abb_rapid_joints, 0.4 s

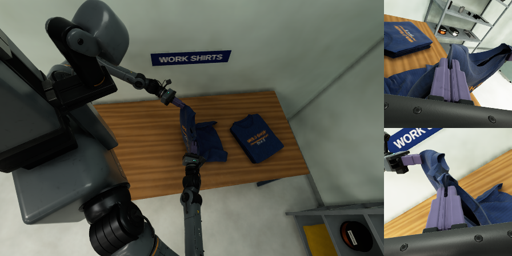R joints 22 55 -72 117 10 -2 -124, 427 -52 370, 57 80 -20, 75 -61 -26, 3. L joints 36 65 -76 100 5 25 -111, 502 189 369, 49 -85 -20, -81 -53 26, 4. Torso joints 690. Base. Camera 175 -304 1271, 29 34 -89, 84 -53 8
T_ROB_R: MoveAbsJ [22.2,55.4,-71.8,117.2,10.5,-1.5,-123.7], vmax, fine, tool0;
T_ROB_R: g_MoveTo 3.0;
T_ROB_L: MoveAbsJ [36.1,65.3,-76.0,100.4,5.4,25.0,-110.6], vmax, fine, tool0;
T_ROB_L: g_MoveTo 4.3;
Set_torso [690.3];
Set_base [0.0,0.0,0.0];

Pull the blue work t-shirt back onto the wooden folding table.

T_ROB_R: MoveAbsJ [25.2,54.7,-70.3,113.0,7.2,1.2,-120.5], vmax, fine, tool0;
T_ROB_R: g_MoveTo 0.0;
T_ROB_L: MoveAbsJ [38.8,61.4,-75.3,96.2,2.5,24.4,-109.7], vmax, fine, tool0;
T_ROB_L: g_MoveTo 6.0;
Set_base [-28.4,9.8,-0.2];
